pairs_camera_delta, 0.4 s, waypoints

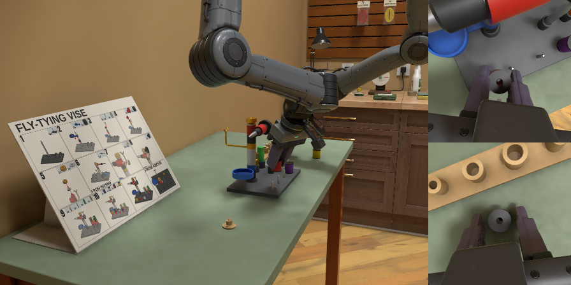R 258 18 1516, -36 80 48, 58 -21 79, 42. L 172 53 1157, -22 77 60, 84 -16 51, 26. Base. Camera 424, -3 -97 -24

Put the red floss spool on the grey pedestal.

R: position x=+0 y=+0 z=+0 | L: position x=+13 y=+5 z=+27 rotation rx=-0.2 ry=-3.9 rz=-1.0 grip=-5 | base forward=+0 left=+0 turn_left=+0.0
